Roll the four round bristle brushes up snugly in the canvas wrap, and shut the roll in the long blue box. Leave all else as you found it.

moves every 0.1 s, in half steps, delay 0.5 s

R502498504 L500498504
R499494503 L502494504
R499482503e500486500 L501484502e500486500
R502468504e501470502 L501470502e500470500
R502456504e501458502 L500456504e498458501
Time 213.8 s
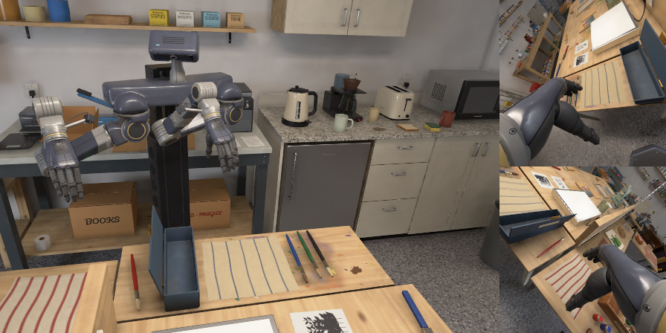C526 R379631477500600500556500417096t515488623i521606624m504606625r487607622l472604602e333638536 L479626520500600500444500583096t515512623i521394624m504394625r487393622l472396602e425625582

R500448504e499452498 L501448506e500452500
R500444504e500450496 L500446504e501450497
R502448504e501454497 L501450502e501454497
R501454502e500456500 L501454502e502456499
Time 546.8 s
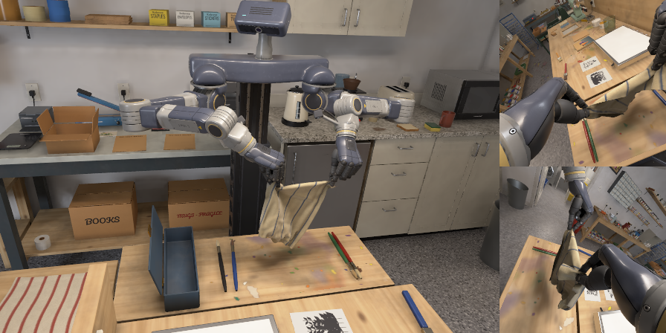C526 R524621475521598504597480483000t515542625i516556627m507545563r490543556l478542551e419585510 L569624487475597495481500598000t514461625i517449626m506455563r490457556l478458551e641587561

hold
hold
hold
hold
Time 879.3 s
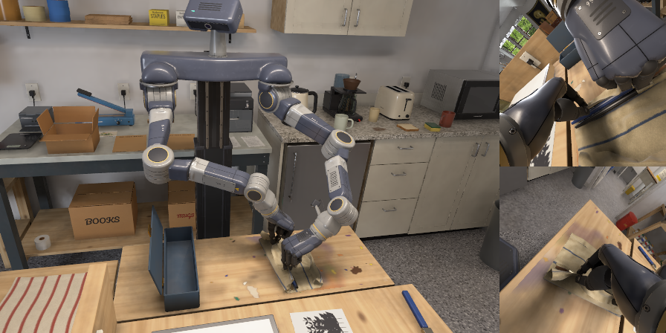C526 R531683489487599496596514526000t515539625i518553626m507545563r490543556l478541551e437616492 L538683460486599496596514526000t515459626i517446626m506455563r490457556l478458551e583615537

hold
hold
hold
hold
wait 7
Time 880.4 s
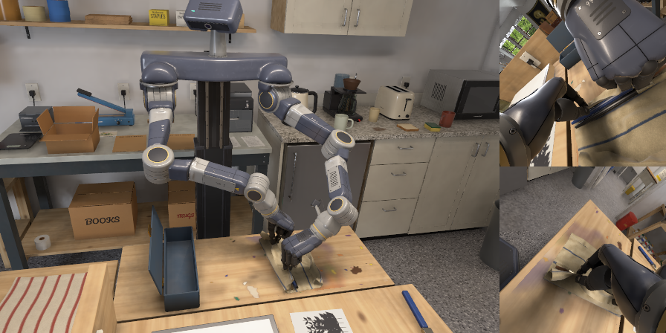C526 R531683489487599496596514526000t515539625i518553626m507545563r490543556l478541551e437616492 L538683460486599497596514526000t515459626i517446626m506455563r490457556l478458551e583615537

hold
hold
hold
hold
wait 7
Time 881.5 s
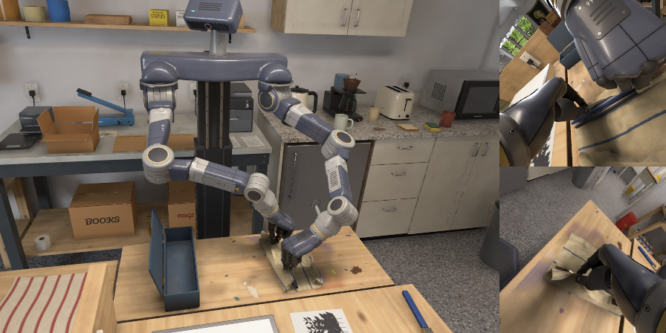C526 R531683489487599496596514526000t515539625i518553626m507545563r490543556l478541551e437616492 L538683460486599497596514526000t515459626i517446626m506455563r490457556l478458551e583615537

hold
hold
hold
hold
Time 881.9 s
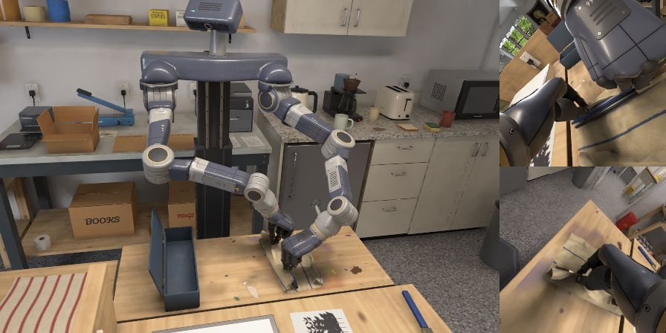C526 R531683489487599496596514526000t515539625i518553626m507545563r490543556l478541551e437616492 L538683460486599497596514526000t515459626i517446626m506455563r490457556l478458551e583615537

hold
hold
hold
hold
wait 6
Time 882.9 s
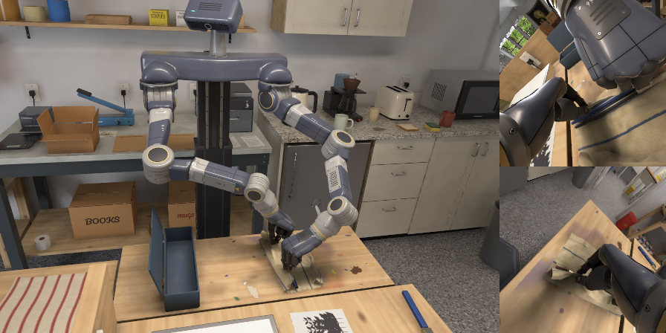C526 R531683489487599496596514526000t515539625i518553626m507545563r490543556l478541551e437616492 L538683460486599496596514526000t515459626i517446626m506455563r490457556l478458551e583615537

hold
hold
hold
hold
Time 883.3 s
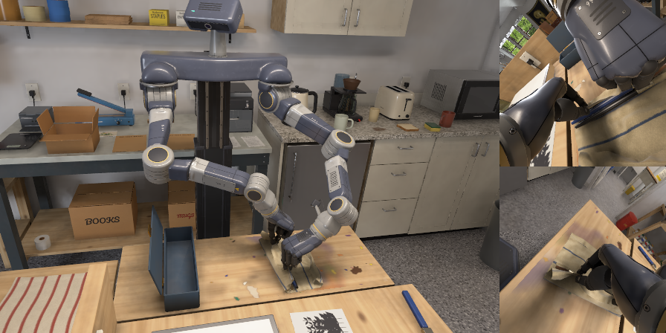C526 R531683489487599496596514526000t515539625i518553626m507545563r490543556l478541551e437616492 L538683460486599496596514526000t515459626i517446626m506455563r490457556l478458551e583615537

hold
hold
hold
hold
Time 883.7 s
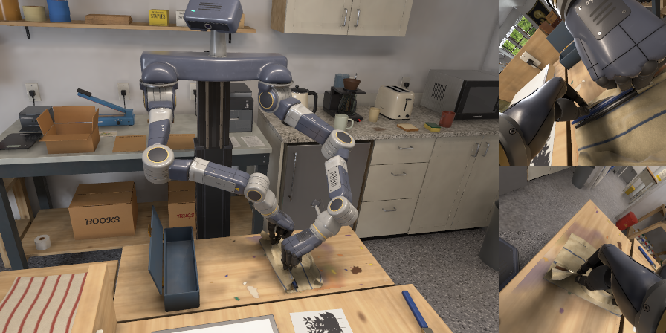C526 R531683489487599496596514526000t515539625i518553626m507545563r490543556l478541551e437616492 L538683460486599497596514526000t515459626i517446626m506455563r490457556l478458551e583615537

hold
hold
hold
hold
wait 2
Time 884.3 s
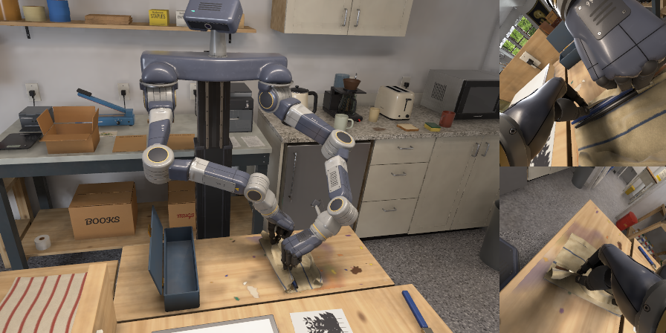C526 R531683489487599496596514526000t515539625i518553626m507545563r490543556l478541551e437616492 L538683460486599496596514526000t515459626i517446626m506455563r490457556l478458551e583615537

hold
hold
hold
hold
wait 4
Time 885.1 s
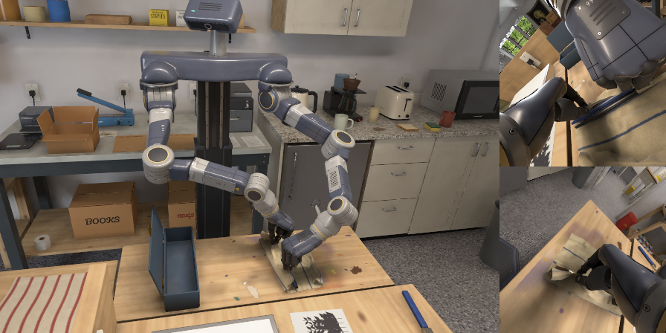C526 R531683489487599496596514526000t515539625i518553626m507545563r490543556l478541551e437616492 L538683460486599497596514526000t515459626i517446626m506455563r490457556l478458551e583615537

hold
hold
hold
hold
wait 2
